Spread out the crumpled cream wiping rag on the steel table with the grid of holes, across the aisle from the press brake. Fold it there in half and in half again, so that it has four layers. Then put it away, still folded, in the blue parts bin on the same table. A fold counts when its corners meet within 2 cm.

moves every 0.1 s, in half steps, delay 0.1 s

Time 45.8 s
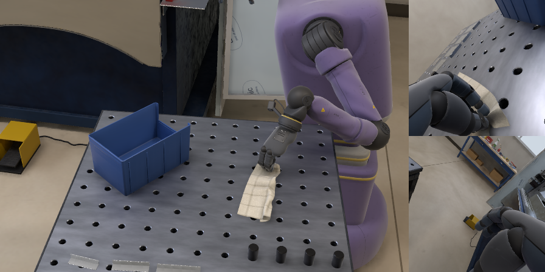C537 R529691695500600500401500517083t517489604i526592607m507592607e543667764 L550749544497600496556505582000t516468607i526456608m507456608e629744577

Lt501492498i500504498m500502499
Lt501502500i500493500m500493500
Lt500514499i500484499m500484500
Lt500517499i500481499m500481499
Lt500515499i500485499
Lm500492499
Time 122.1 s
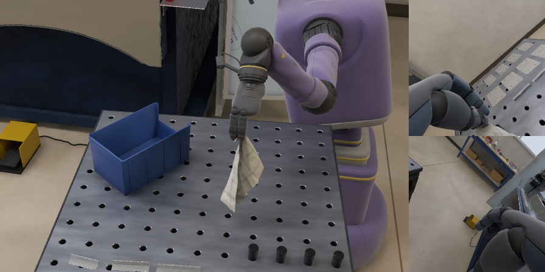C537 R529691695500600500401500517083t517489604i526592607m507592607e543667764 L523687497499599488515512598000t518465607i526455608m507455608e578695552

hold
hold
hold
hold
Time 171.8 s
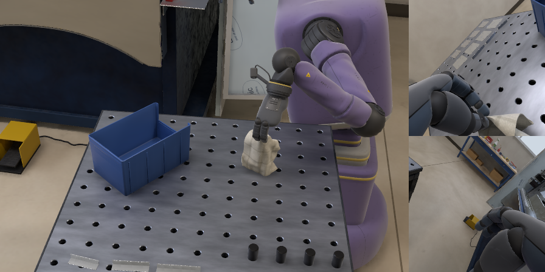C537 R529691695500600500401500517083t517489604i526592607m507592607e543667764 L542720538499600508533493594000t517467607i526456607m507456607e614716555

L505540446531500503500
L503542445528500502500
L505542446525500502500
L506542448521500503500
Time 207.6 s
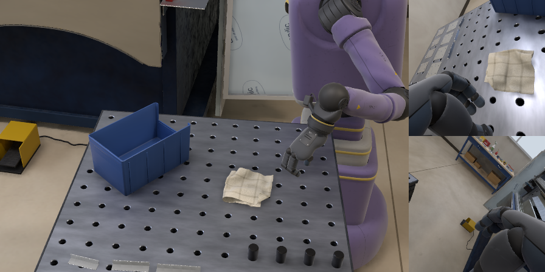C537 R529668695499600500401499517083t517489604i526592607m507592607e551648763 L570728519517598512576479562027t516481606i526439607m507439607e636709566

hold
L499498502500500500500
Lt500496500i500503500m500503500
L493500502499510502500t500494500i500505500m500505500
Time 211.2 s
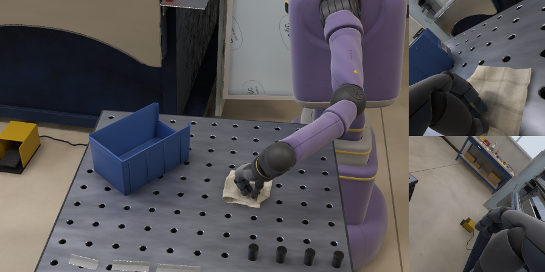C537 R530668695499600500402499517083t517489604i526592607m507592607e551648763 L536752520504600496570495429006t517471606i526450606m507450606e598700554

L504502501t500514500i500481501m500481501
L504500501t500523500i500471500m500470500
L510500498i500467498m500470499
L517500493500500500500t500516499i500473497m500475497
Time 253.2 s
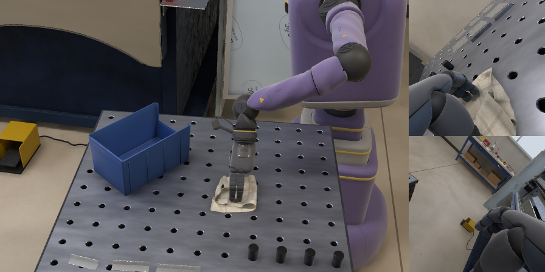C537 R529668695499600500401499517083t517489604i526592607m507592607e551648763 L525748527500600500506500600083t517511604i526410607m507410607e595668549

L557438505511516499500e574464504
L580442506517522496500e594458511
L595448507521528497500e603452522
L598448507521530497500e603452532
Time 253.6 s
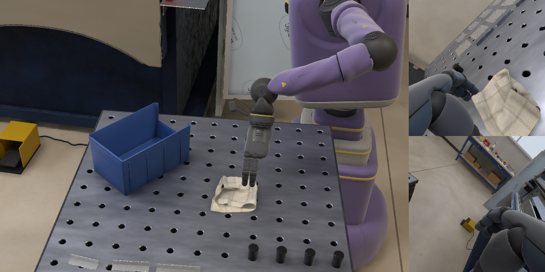C537 R529668695499600500401499517083t517489604i526592607m507592607e551648763 L536735528502600508517492598083t517511604i526408606m507408606e611659550

L580458506515524498500
L541476504508512499500
hold
hold
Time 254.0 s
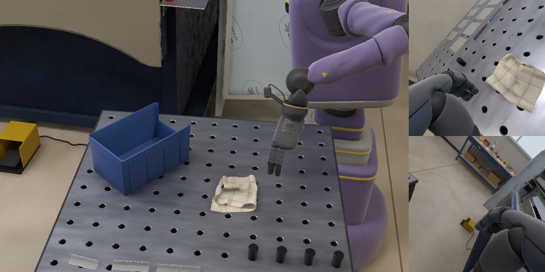C537 R530668695499600500402499517083t517489604i526592607m507592607e551648763 L552727529506598518533481592083t517511604i526408606m507408606e628651556

hold
hold
L476508497496488499500t500492501i500505500m500505500
L449520495490476499500t500484501i500512500m500512500
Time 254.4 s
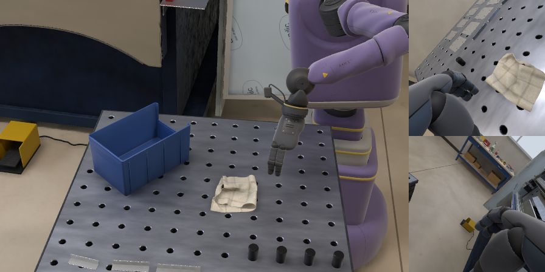C537 R529668695499600500401499517083t517489604i526592607m507592607e551648763 L552727529506598519533480592083t517511604i526408606m507408606e628651556

L436524494489470501500t500485501i500512500m500512500
L439522494489470501500t500487500i500512500m500512500
L442520494487472499500t500487500i500512500m500512500
L442522494486472501500t500486500i500512500m500512500
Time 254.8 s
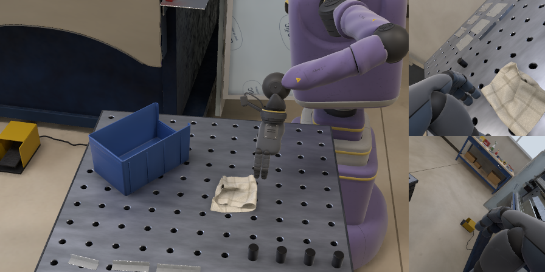C537 R529668695499600500401499517083t517489604i526592607m507592607e551648763 L539732527503599512513487598059t517495606i526421606m507421606e613657551

L440522495486470501500t500493500i500512500m500512500
L443522495489472501500t500496500i500511500m500511500
L453528496492478501500t500498500i500505500m500505500
L469536496493484502500i500504500m500504500
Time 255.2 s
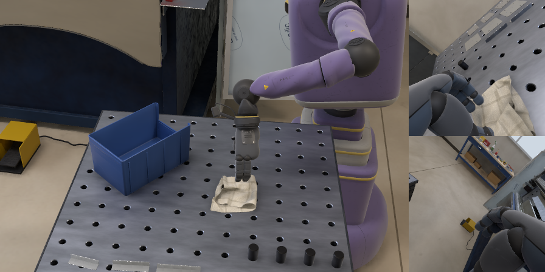C537 R529668695499600500402499517083t517489604i526592607m507592607e551648763 L526738525501600504492496600033t517484606i526435607m507435607e596666549

L484540500496492502500t500497500
L497540500t500499500
L503534503t500496499i500504499m500502499
L503524503t500499500i500501500m500501500
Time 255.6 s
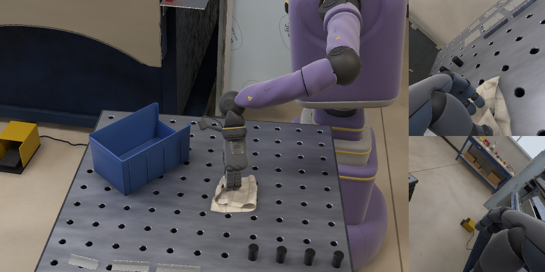C537 R529668695499600500402499517083t517489604i526592607m507592607e551648763 L521747524500600501484499599027t517481606i526439607m507439607e588671550

L502510501t500496499i500503499m500502499
Lt499500500i500499500m500499500
hold
hold
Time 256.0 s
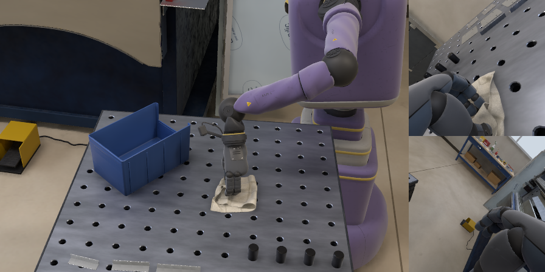C537 R529668695499600500402499517083t517489604i526592607m507592607e551648763 L521751525500600501485499599023t517479605i526440606m507440606e587673550

hold
hold
L502496501
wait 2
Lt500496500i500504500m500504500
hold
Li500504500m500504500
Lt500497500i500504500m500504500
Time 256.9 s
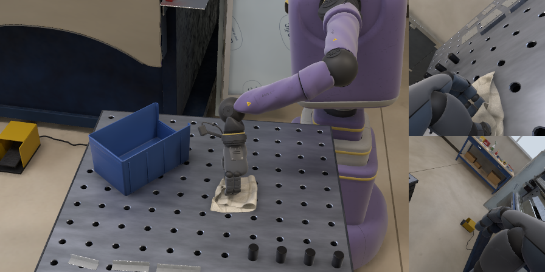C537 R529668695499600500401499517083t517489604i526592607m507592607e551648763 L521751524500600501485499599018t517476605i526443606m507443606e587673550

Lt500497500i500504500m500504500
Li500504500m500504500
Lt500497500i500504500m500504500
Lt500497500i500504500m500504500
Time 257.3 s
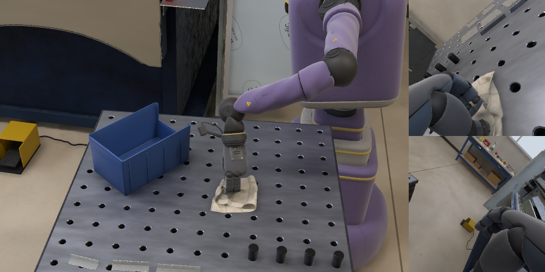C537 R529668695499600500401499517083t517489604i526592607m507592607e551648763 L521751524500600501485499599011t517474605i526448606m507448606e587673550

Lt500497500i500504500m500504500
Lt500496500i500504500m500504500
Li500504500m500504500
Lt500501500i500504500m500504500
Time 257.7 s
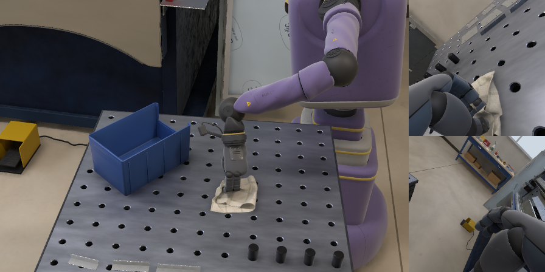C537 R529668695499600500401499517083t517489604i526592607m507592607e551648763 L521751524500600501485499599002t517470605i526453606m507453606e587673550

Li500504500m500504500
L506484500i500505500m500505500
L510466501i500505500m500505500
L516452500t500496499i500501499m500500499
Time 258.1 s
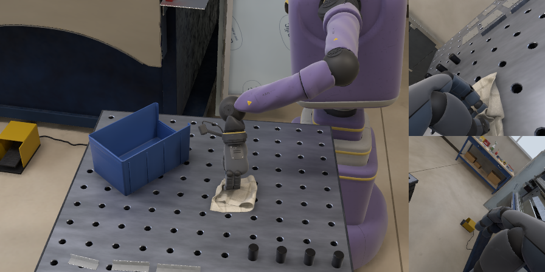C537 R529668695499600500401499517083t517489604i526592607m507592607e551648763 L522749524500600501485499599000t517472606i526457607m507457607e588672550

L518450500t501491498i500503498m500501499
L524454500500502506500
L530458497500508516500e554474497
L537460495500512524500
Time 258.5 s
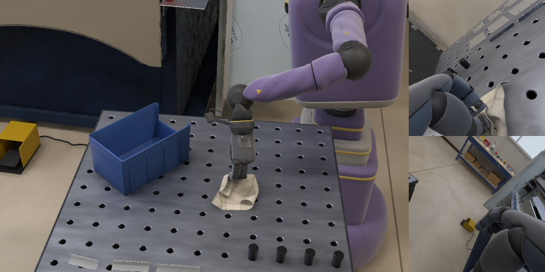C537 R529668695499600500401499517083t517489604i526592607m507592607e551648763 L525739524497600501486499599000t517471605i526457607m507457607e594667549

L542464497502512528500t500494499
L542466497502512528500
L542466497502514528500
L532474497501510520500
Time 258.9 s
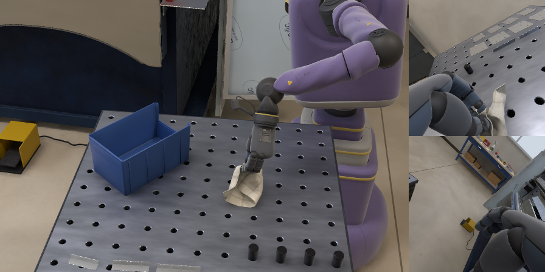C537 R529668695499600500402499517083t517489604i526592607m507592607e551648763 L533731523477597503496496600000t517470606i526456607m507456607e611659550

L516488500
hold
hold
hold
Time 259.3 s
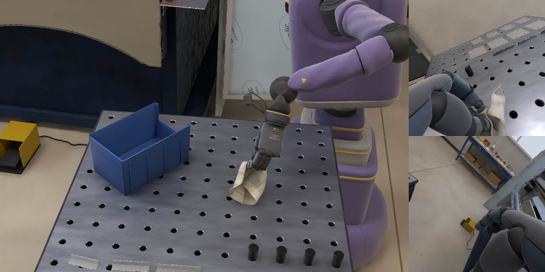C537 R529668695499600500402499517083t517489604i526592607m507592607e551648763 L536730523471596504500496600000t517470606i526456607m507456607e619656552

hold
hold
hold
hold
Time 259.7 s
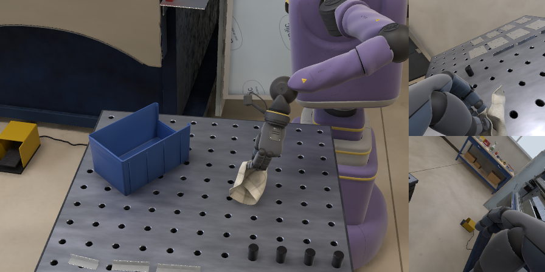C537 R529668695499600500401499517083t517489604i526592607m507592607e551648763 L536730523471596504500496600000t517470606i526456607m507456607e619656552

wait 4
L487510502498494487500
L471524506498488475500
L462532507498486469500
L463532505498486469500
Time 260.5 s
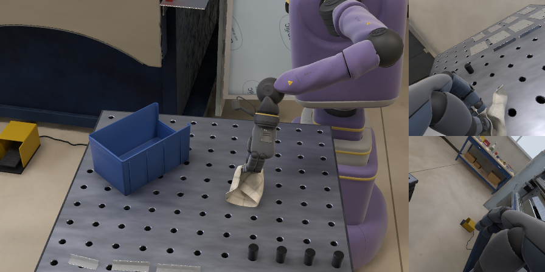C537 R529668695499600500402499517083t517489604i526592607m507592607e551648763 L532734523483599502493497600000t517470606i526456607m507456607e611658551

L466534508498488475500
L466534508499492483500
L468536506499496492500
L471538506
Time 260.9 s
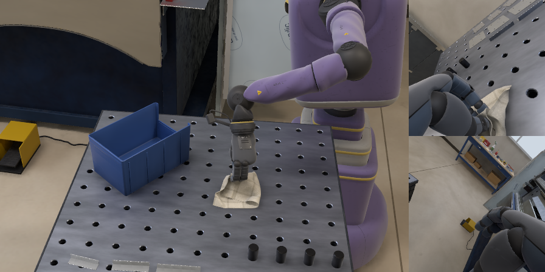C537 R529668695499600500401499517083t517489604i526592607m507592607e551648763 L524742524500600500485500599000t517470606i526456607m507456607e594667549

L476534506
L483526504499500502500
L492514501
hold
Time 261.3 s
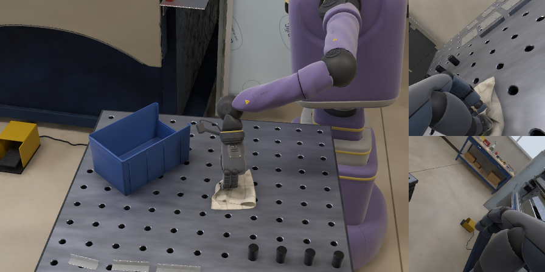C537 R529668695499600500402499517083t517489604i526592607m507592607e551648763 L519750525500600500485500599000t517470606i526456607m507456607e587673550

L502496501
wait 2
Lt500500499i500497500m500495500
Lt500511500i500483501m500485501
Lt500519500i500479500m500476500
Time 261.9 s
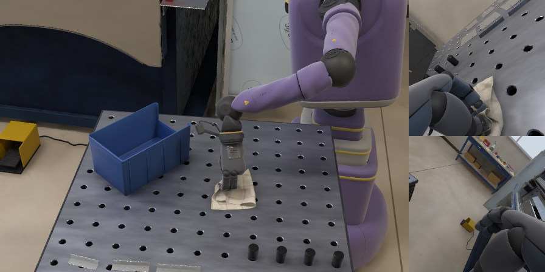C537 R529668695499600500402499517083t517489604i526592607m507592607e551648763 L519750525500600500485500599000t517470605i526454607m507454607e586673550

Lt500518500i500481499m500482499
Li500487499m500487499
hold
hold
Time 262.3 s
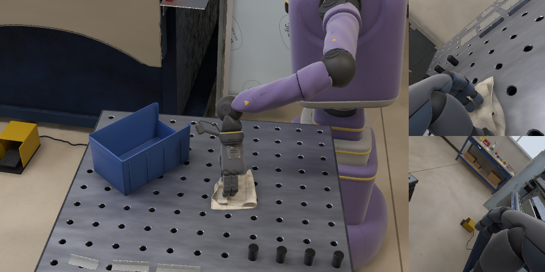C537 R529668695499600500402499517083t517489604i526592607m507592607e551648763 L519750525500600500485500599041t517488605i526432606m507432606e586673550

hold
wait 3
L503492503
L503468503
L504444501
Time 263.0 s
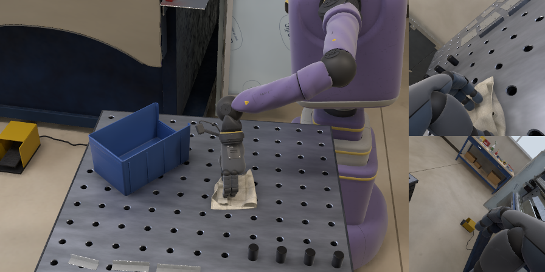C537 R529668695499600500401499517083t517489604i526592607m507592607e551648763 L519749525500600500485500599044t517489605i526430606m507430606e586673550

L510442498500508500500
L514450493500516500500
L519460490500524500500
L526472488500532500500
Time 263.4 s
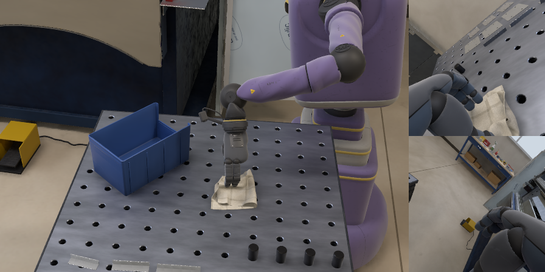C537 R529668695499600500402499517083t517489604i526592607m507592607e551648763 L521739524500600500491500600044t517489605i526430606m507430606e592669549

L530476487500536500500
L529476485499536502500e550476501
L529476485499536502500
L529478485500536500500
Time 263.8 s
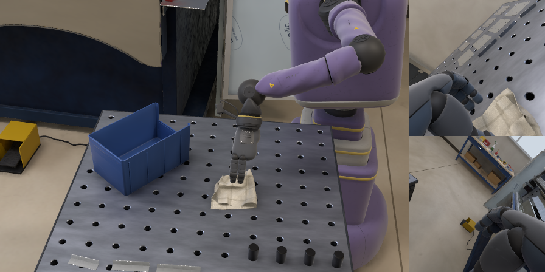C537 R529668695499600500402499517083t517489604i526592607m507592607e551648763 L526733521500600500517500599044t517489605i526430606m507430606e603662549

L529478485500534500500
L529476485500534503500
L529476485502536501500
L529476485502536501500
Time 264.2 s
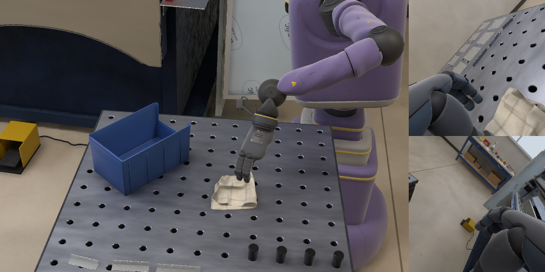C537 R529668695499600500401499517083t517489604i526592607m507592607e551648763 L532729517500600500542500591044t517489605i526430606m507430606e613656551

L529478485500536500500
L530478487499536502500
L530476487499536502500
L529476485500536500500
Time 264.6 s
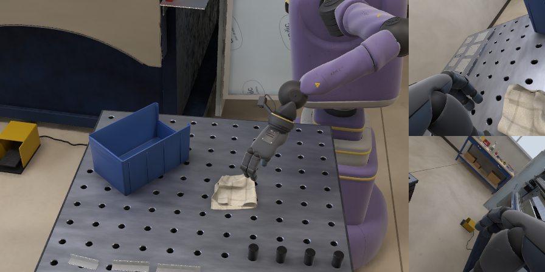C537 R529668695499600500401499517083t517489604i526592607m507592607e551648763 L538725514500600500565500576044t517489605i526430606m507430606e621652554

L529476485500536500500
L529476485499536502500
L529478485499536502500
L528480487500534500500
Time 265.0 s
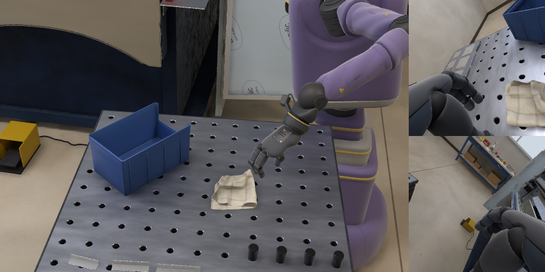C537 R529668695499600500402499517083t517489604i526592607m507592607e551648763 L544720510500600500583500556044t517489605i526430606m507430606e627653555

L517486493500522500500
hold
hold
hold
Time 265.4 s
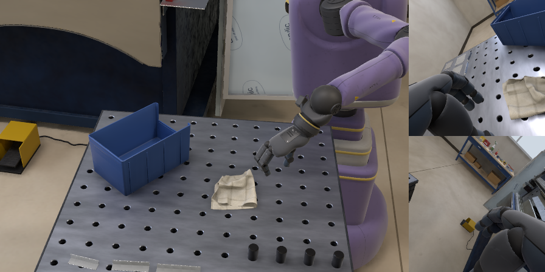C537 R529668695499600500402499517083t517489604i526592607m507592607e551648763 L547718508500600500591500541044t517489605i526430606m507430606e631658555

L478512510500516500500t500494500i500505500m500505500
L452528519500530500500
L440534519499534502500i500505500m500505500
L442532521499532502500t500496500i500505500m500505500
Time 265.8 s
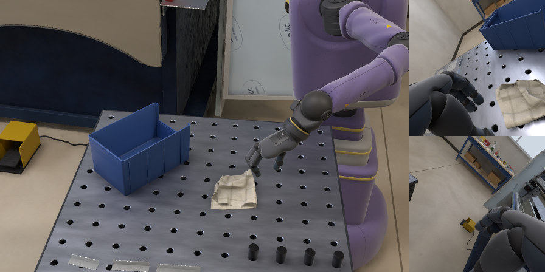C537 R529668695499600500402499517083t517489604i526592607m507592607e551648763 L540722510500600501596500528036t517485605i526434607m507434607e626662553

L443532522499532502500t500496500i500504500m500504500
L443534522498534499500t500498500i500502500m500501500
L443534519498534499500t500496499i500503499m500502499
L445534521499534502500t500499500i500501500m500501500
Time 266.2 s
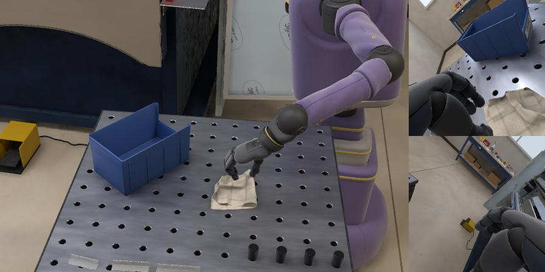C537 R529668695499600500402499517083t517489604i526592607m507592607e551648763 L527731515501600500600499503028t517482605i526438607m507438607e614670550

L445532521499532502500t500497500i500504500m500502500
L447534520500530500500t500500501i500501500m500500501
L460538515500524500500t500501500i500499500m500499500
L476542509499514502500
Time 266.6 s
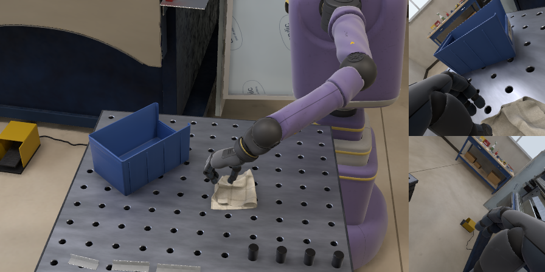C537 R529668695499600500402499517083t517489604i526592607m507592607e551648763 L515739519501600500598500479024t517480606i526440606m507440606e599675549

L492542503499506502500t500501500i500499500m500499500
L499540502
L499530502
L497516503
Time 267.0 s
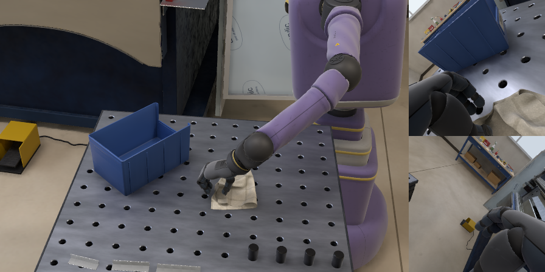C537 R529668695499600500402499517083t517489604i526592607m507592607e551648763 L513749519500600500597500474027t517481605i526439606m507439606e590676550

L500506503
hold
L503496503
hold
hold
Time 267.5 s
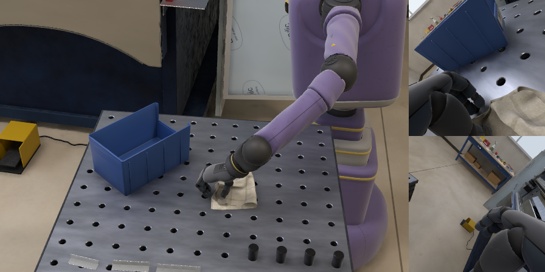C537 R529668695499600500402499517083t517489604i526592607m507592607e551648763 L512751519500600500597500474027t517481606i526439606m507439606e587676550

hold
hold
L503496505
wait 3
L500496497t500495500i500505500m500505500
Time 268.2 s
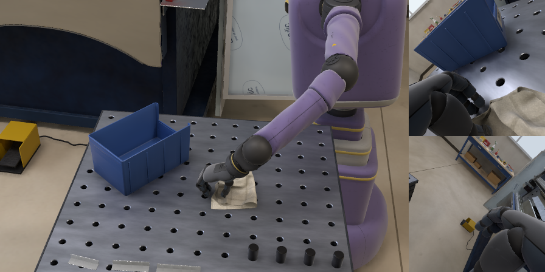C537 R529668695499600500401499517083t517489604i526592607m507592607e551648763 L512751520500600500597500474027t517481606i526439606m507439606e588676550

L497494495
L498494496t500495500i500505500m500505500
Lt500496500i500505500m500505500
Lt500497500i500505500m500505500
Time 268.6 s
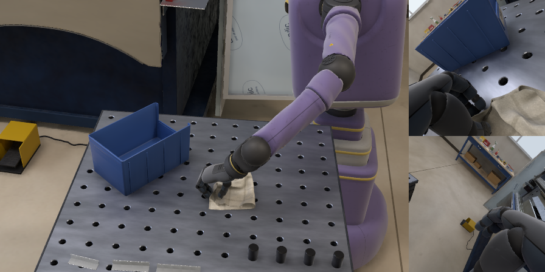C537 R529668695499600500401499517083t517489604i526592607m507592607e551648763 L511751518500600500597500474017t517476606i526444606m507444606e586677550

Lt500496500i500505500m500505500
Lt500496500i500505500m500505500
Lt500496500i500505500m500505500
Lt500495500i500505500m500505500
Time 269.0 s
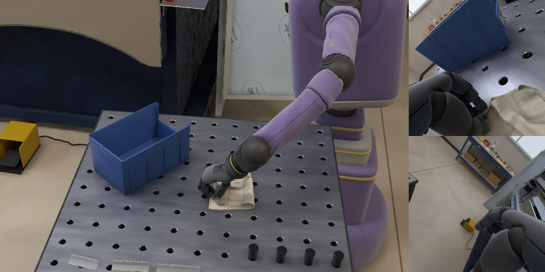C537 R529668695499600500401499517083t517489604i526592607m507592607e551648763 L511751518500600500597500474006t517472606i526450606m507450606e586677550

Lt500495500i500505500m500505500
Lt500495500i500505500m500505500
Lt500495500i500505500m500505500
Lt500494500i500505500m500505500
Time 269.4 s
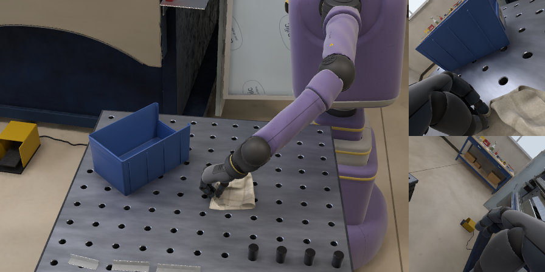C537 R529668695499600500402499517083t517489604i526592607m507592607e551648763 L511751518500600500597500474000t517468606i526455607m507455607e586677550

Lt500493499
L506480502t500493498i500505498
L509458502t500489496i500507496m500505497
L514444499
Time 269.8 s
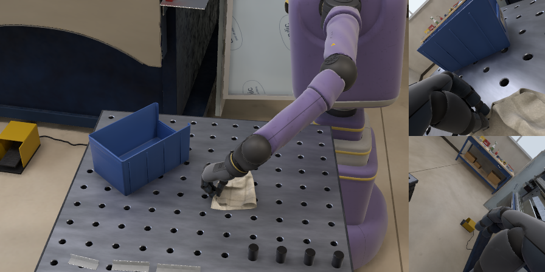C537 R529668695499600500402499517083t517489604i526592607m507592607e551648763 L512748518500600500597500475000t517468607i526457608m507457608e587676550

L518438497t500490497
L524436497i500506497
L530434497
L534432495
